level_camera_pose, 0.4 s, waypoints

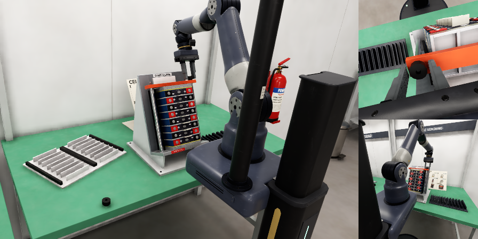R 78 352 1320, 24 91 -34, -78 -3 -63, 38. Base. Camera 704, 3 40 92, 100 -8 0
R519588580524591466422497437038 B500500500

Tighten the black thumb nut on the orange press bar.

R519588580524591466444485419038
